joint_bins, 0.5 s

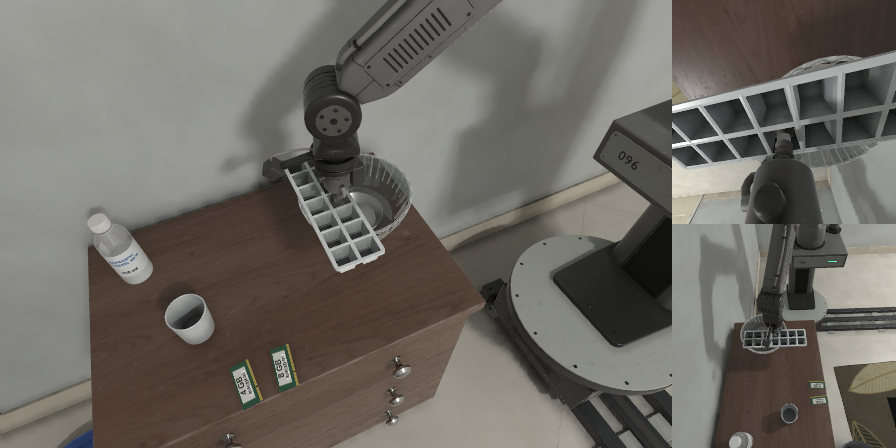R joints 21 58 2 74 -3 48 -18, 611 -198 112, 1 0 -100, 0 -100 0, 0. Torso joints 380. Camera 759 215 607, -20 -60 -77, -92 39 -6

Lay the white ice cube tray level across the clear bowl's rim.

153 113 128 167 127 105 104 0 128
